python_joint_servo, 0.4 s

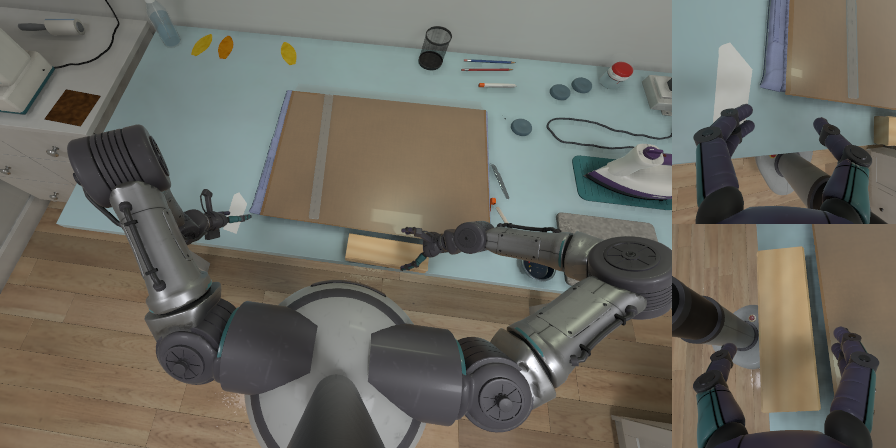R joints 110 53 32 120 -53 -19 24, 267 -127 73, 2 61 -79, 100 -3 0, 80, tips 0 -46 96, 8 45 97, -8 45 97. L joints 128 24 -30 126 110 -47 -51, 289 283 87, 52 -31 -80, -4 -94 34, 50, tips 0 31 96, 8 -31 97, -8 -30 97. Torso joints 304. Camera 36 8 758, 37 5 -93, 14 -99 0
right.servo_j([1.924, 0.932, 0.560, 2.098, -0.920, -0.333, 0.419])
right.gripper.move(0.080)
right.move_thumb(0.000, -0.046, 0.096)
right.move_index(0.008, 0.045, 0.097)
right.move_middle(-0.008, 0.045, 0.097)
left.servo_j([2.241, 0.411, -0.515, 2.197, 1.919, -0.814, -0.893])
left.gripper.move(0.050)
left.move_thumb(0.000, 0.031, 0.096)
left.move_index(0.008, -0.031, 0.097)
left.move_middle(-0.008, -0.030, 0.097)
torso.move(0.304)

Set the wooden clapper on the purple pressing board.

right.servo_j([1.885, 0.904, 0.567, 2.083, -0.922, -0.301, 0.417])
left.servo_j([2.239, 0.410, -0.514, 2.199, 1.923, -0.815, -0.898])
left.move_thumb(0.000, 0.030, 0.096)
left.move_index(0.008, -0.030, 0.097)
left.move_middle(-0.008, -0.031, 0.097)
